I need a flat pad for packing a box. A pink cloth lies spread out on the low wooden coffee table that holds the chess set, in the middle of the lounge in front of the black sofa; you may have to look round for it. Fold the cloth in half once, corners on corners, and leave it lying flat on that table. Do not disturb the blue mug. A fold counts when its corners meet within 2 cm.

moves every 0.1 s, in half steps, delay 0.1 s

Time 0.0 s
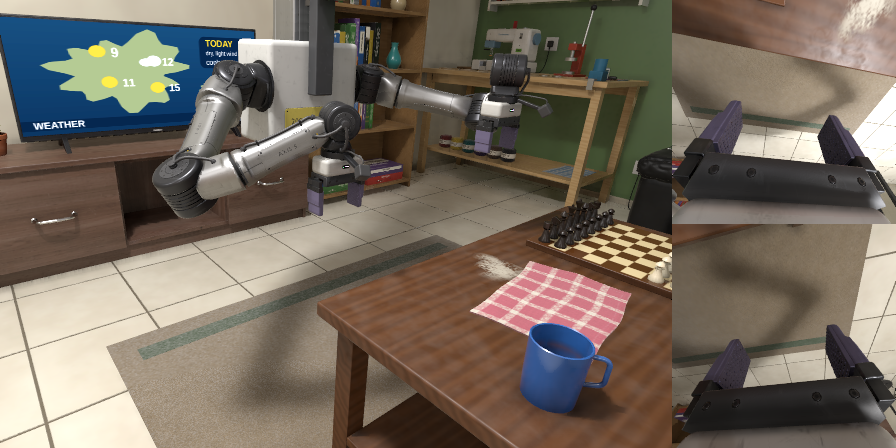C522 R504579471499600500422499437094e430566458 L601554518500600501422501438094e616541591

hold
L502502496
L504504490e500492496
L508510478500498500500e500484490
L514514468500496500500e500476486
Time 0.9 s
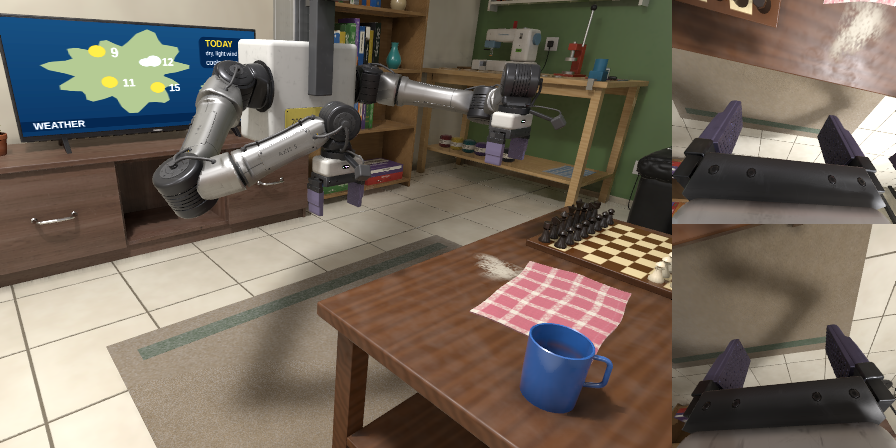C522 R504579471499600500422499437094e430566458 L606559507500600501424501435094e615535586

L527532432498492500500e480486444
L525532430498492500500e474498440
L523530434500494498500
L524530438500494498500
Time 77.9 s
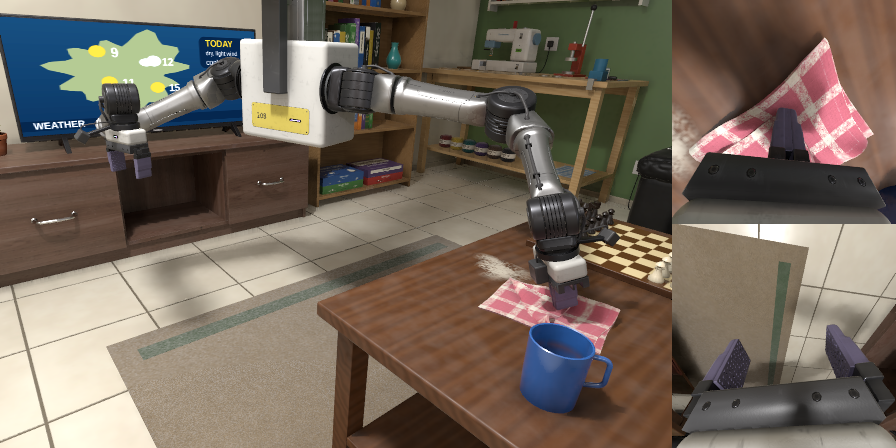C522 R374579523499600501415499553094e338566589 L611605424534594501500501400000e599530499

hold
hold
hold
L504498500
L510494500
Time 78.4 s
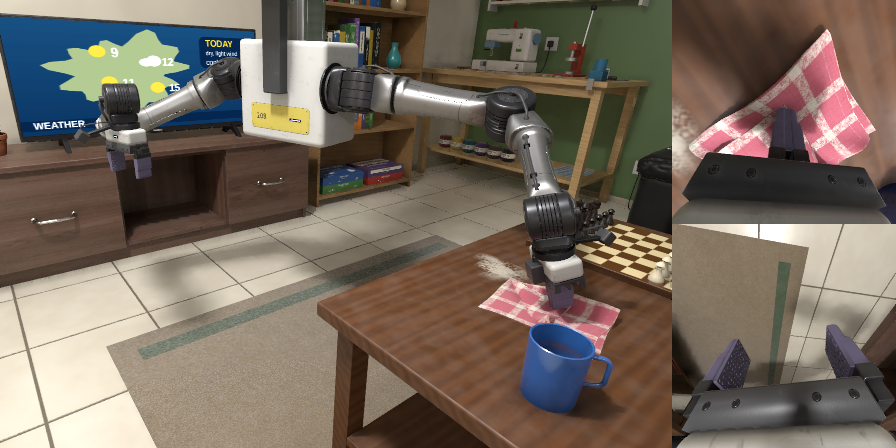C522 R374579523499600501415499553094e338566589 L610605424534594501500501400000e599530499

L518494500
L524496502
L522500502
L516504500
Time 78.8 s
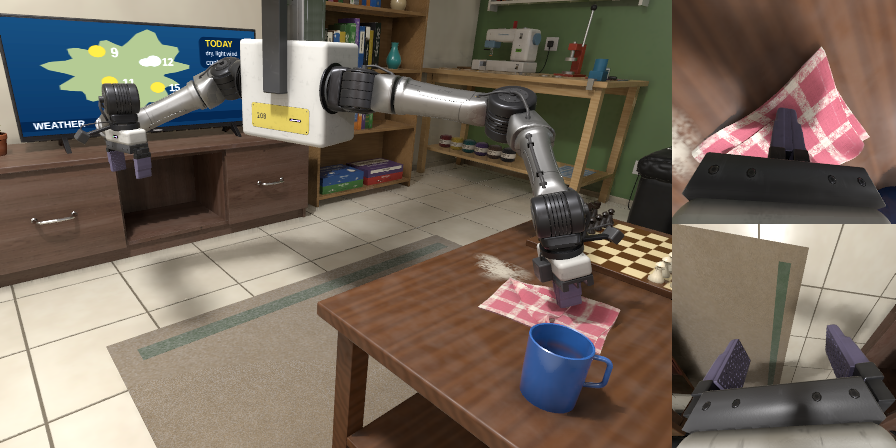C522 R374579523499600501415499553094e338566589 L614604424534594501500501400000e600530499

L508506500
L502506500
hold
hold
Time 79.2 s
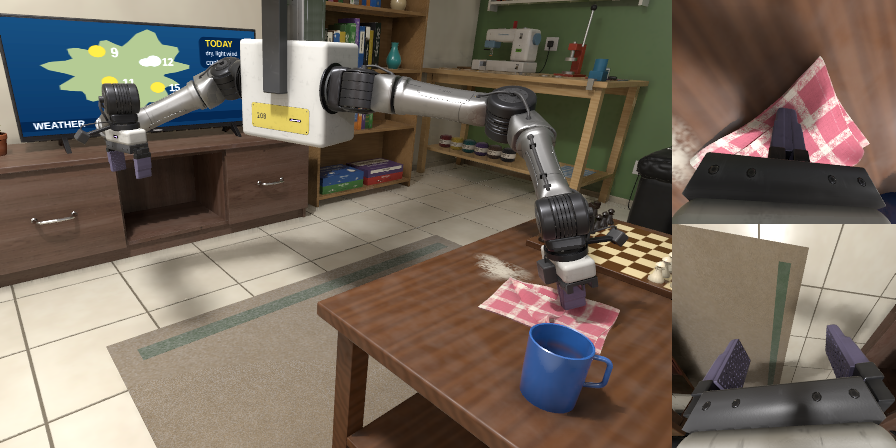C522 R374579523499600501415499553094e338566589 L615606424534594501500501400000e599530499

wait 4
L500502500
hold
L498502500
L494500500
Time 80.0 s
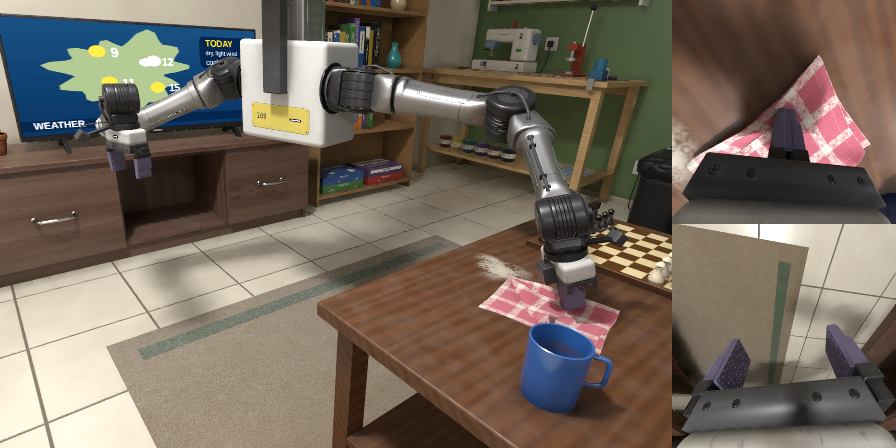C522 R374579523499600501415499553094e338566589 L615606424534594501500501400000e599530499

L492502500
L490502500
L490502500
L490500500
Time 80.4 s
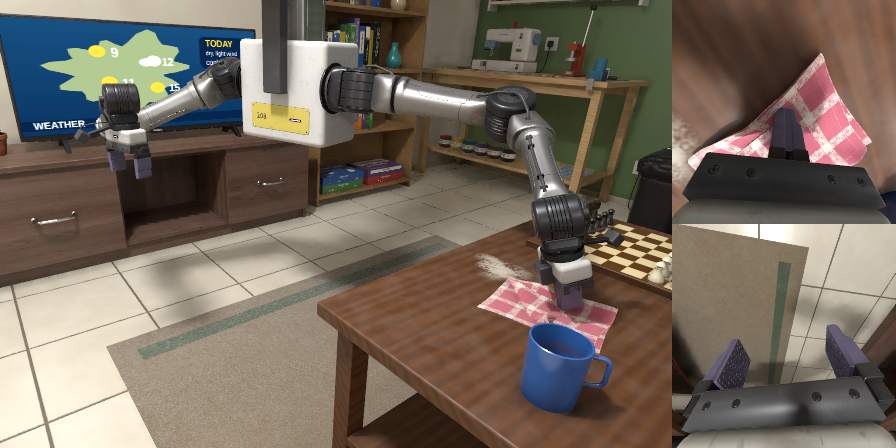C522 R374579523499600501415499553094e338566589 L614606424534594501500501400000e599530499

L490500500
L490502500498498500500
L490502500
L490500500500500500500
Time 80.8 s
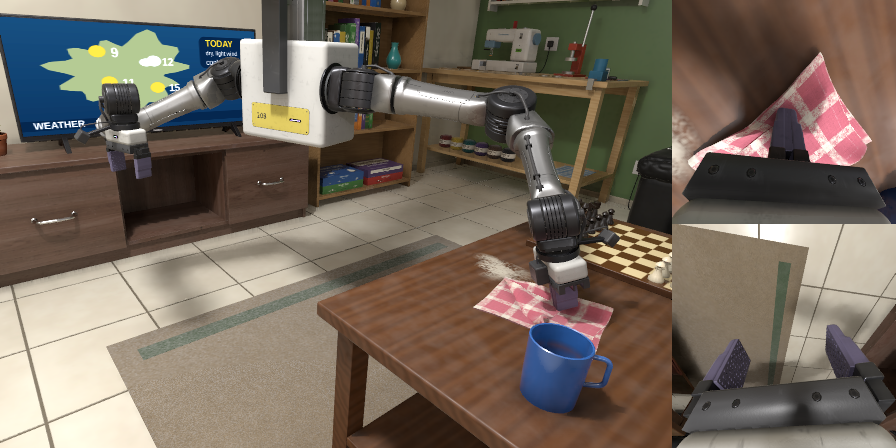C522 R374579523499600501415499553094e338566589 L612606424534594500500500400000e599530499

L492502500
hold
hold
hold
hold
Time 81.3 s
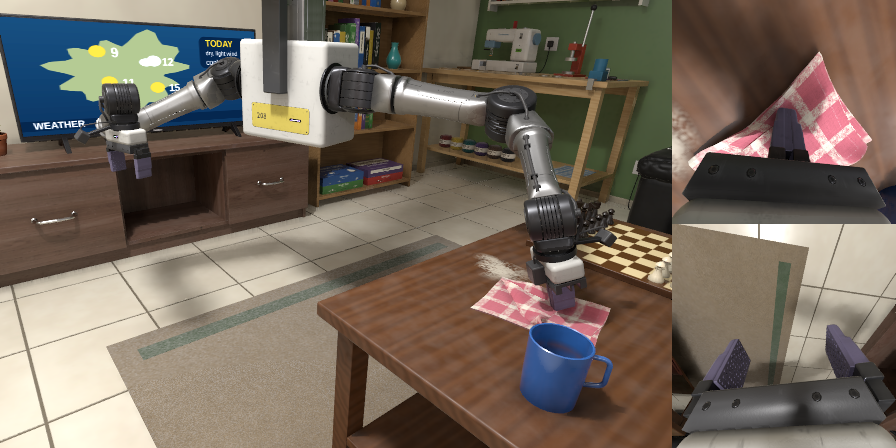C522 R374579523499600501415499553094e338566589 L611606424534594501500500400000e599530499

L498502502
L496502504
L494502506
L494502508
L492502510
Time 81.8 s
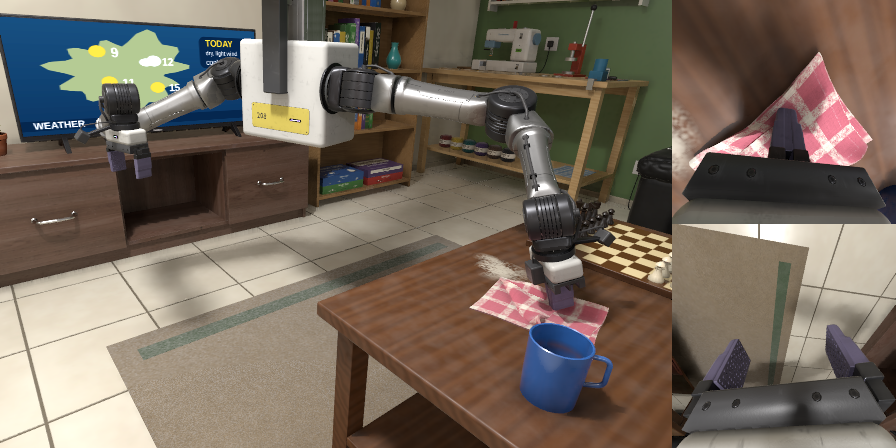C522 R374579522499600501415499553094e338566589 L610606425534594500500500400000e599530499

L492502514
L490502514
L488502516
L486502516
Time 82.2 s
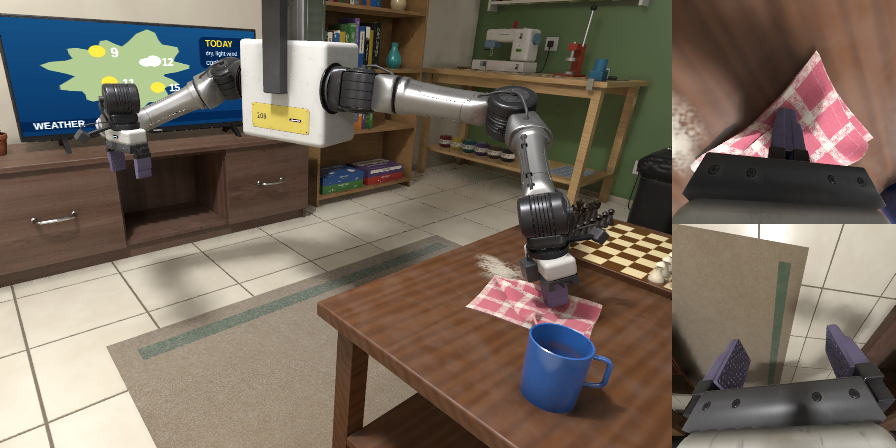C522 R374579522499600501415499553094e338566589 L608606427534594500500500400000e601531501

L488502516
L486502516
L486502518
L486502518
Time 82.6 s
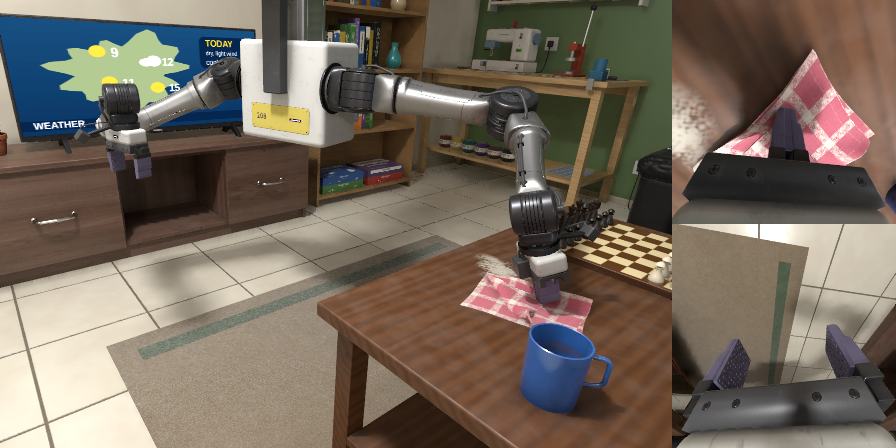C522 R374579522499600501415499553094e338566589 L606606430534594500500500400000e602531504

L486504518
L486502518
L486502516
L486504516
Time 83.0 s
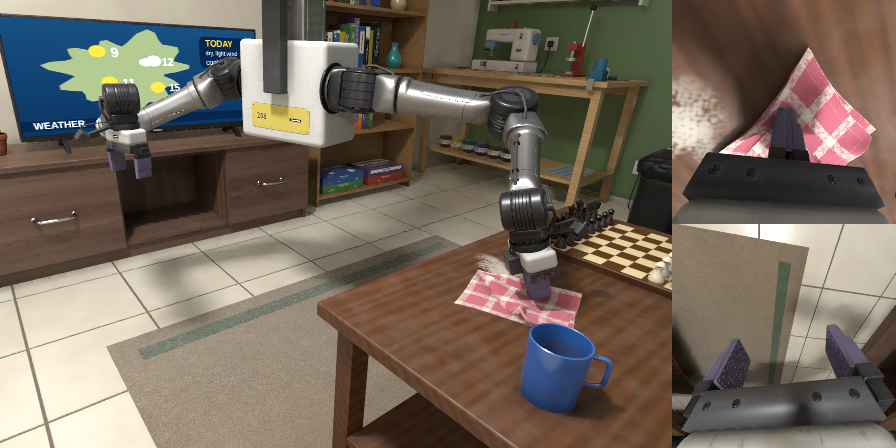C522 R374579522499600501415499553094e338566589 L603606434534594500500500400000e603531507

L488502514
L490502514
L490502512
L492502510
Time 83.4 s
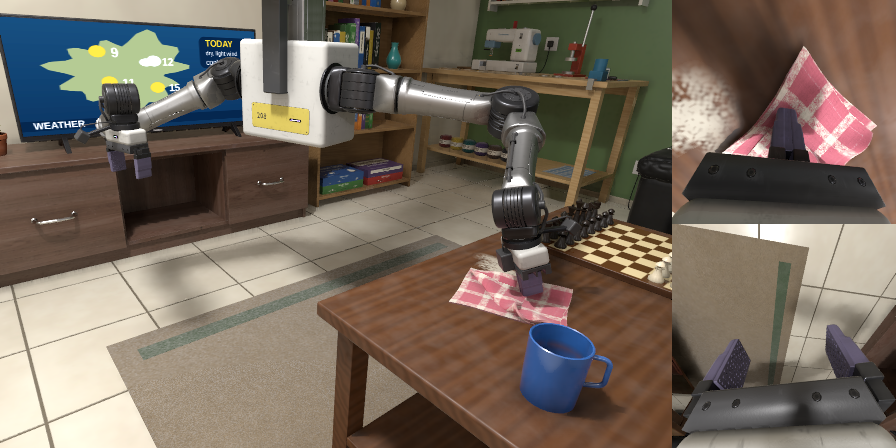C522 R374579522499600501415499553094e338566589 L601606436534594500500500400000e604531509

L494504508
L496502506
hold
L498502504
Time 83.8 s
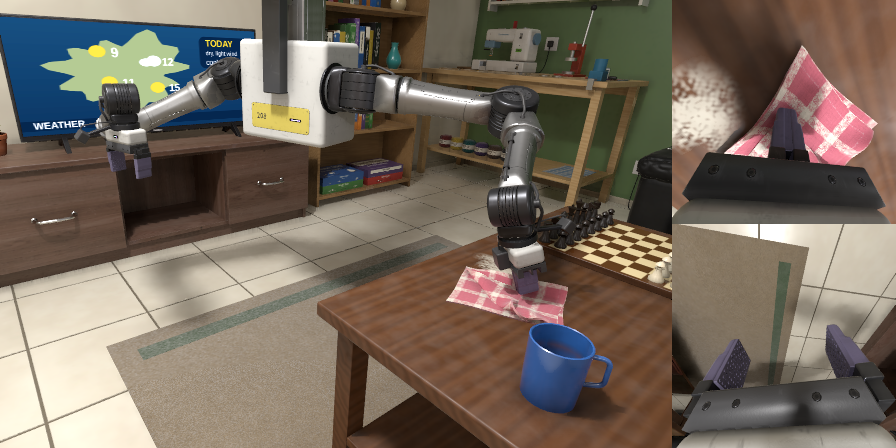C522 R374579522499600501415499553094e338566589 L600606438534594500500500400000e605531510

hold
hold
hold
L500492500500502500500
L500484500502506502500
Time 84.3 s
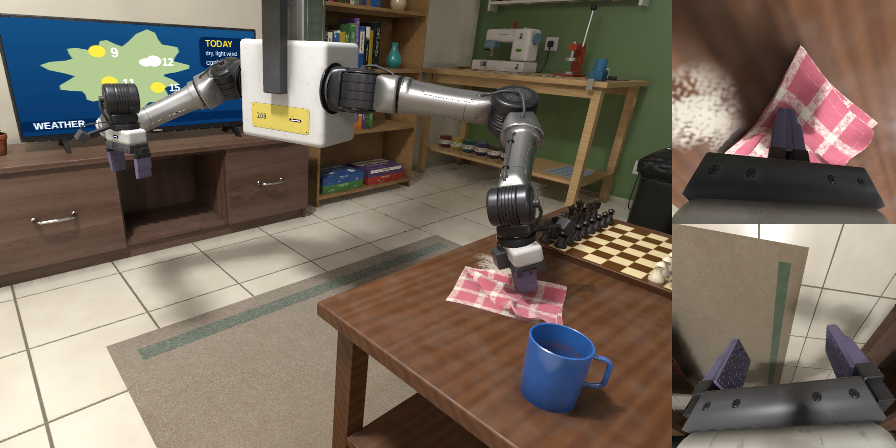C522 R374579522499600501415499553094e338566589 L599606438534594500500500400000e605531510

L500478500502508502500
L500478498500508502500
L498480498500510502500
L496482498500510502500
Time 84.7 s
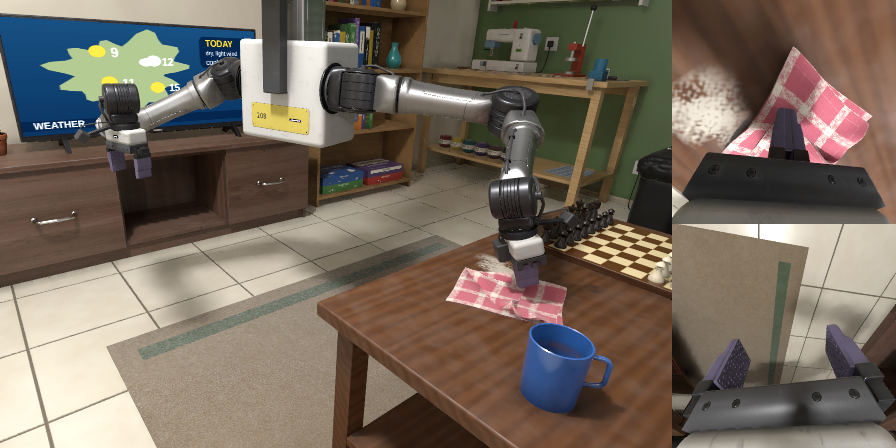C522 R374579523499600501415499553094e338566589 L599602438533594499495501400000e606531512

L496484498500512502500
L498486498500514502500
L498486496498516502500
L498486494498520502514
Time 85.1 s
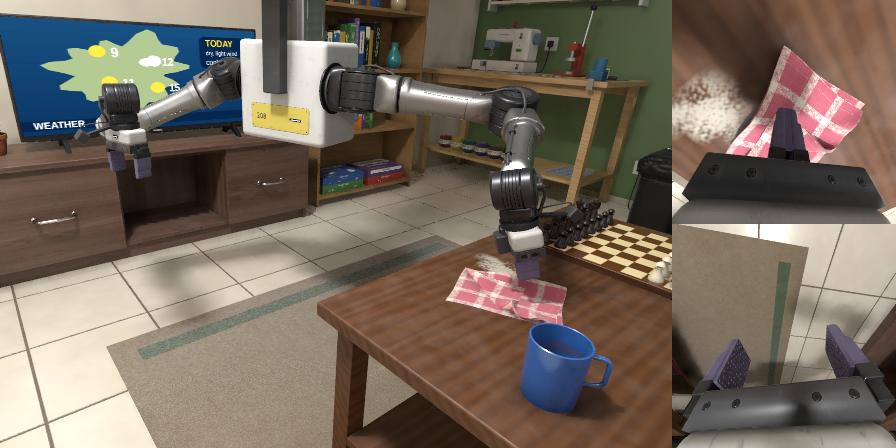C522 R373579523499600501415499553094e338566589 L599599438531595497486501401000e607531514

L496488492496524502507
L496488492496526504509
L494488492494528504500
L494488488494532506511e506506520
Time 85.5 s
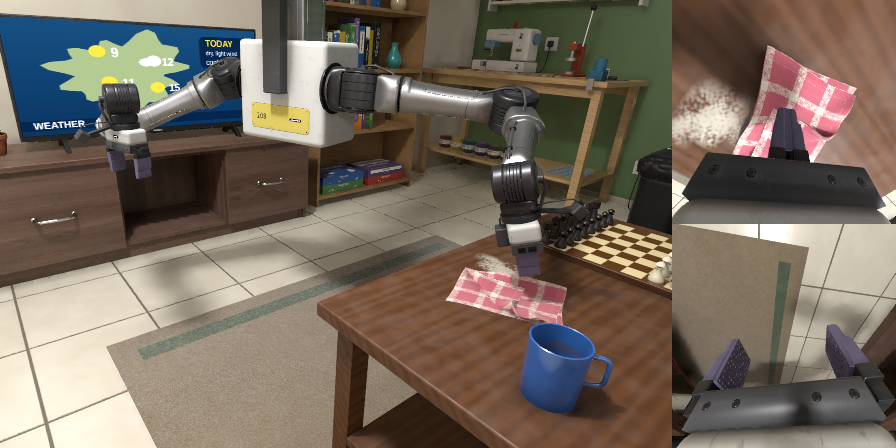C522 R374579523499600501415499553094e338566589 L598596436528595489470498404000e608530517

L492490488494534506500e504510516
L492490488492534506504
L490492488492536508500
L492492488494536508504
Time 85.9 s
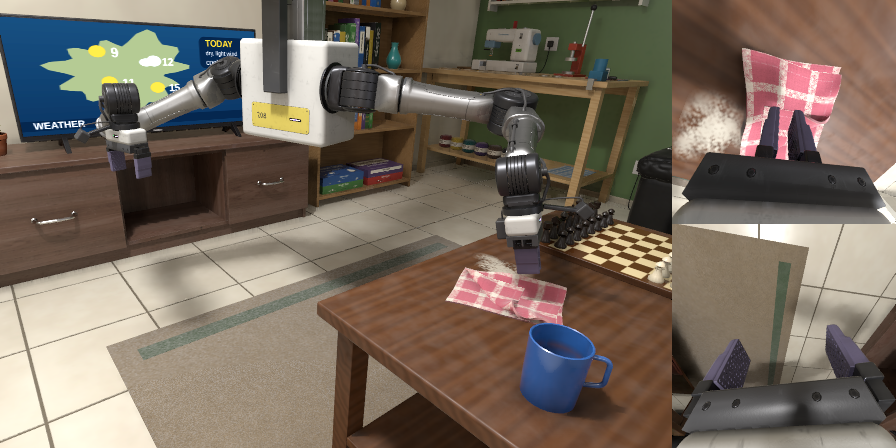C522 R374579523499600501415499553094e338565589 L596593434521596479449492415015e609532520

L492492486494536510500
L492492486494536510503
L490494488494536510500
L490496490494536510504e502510510
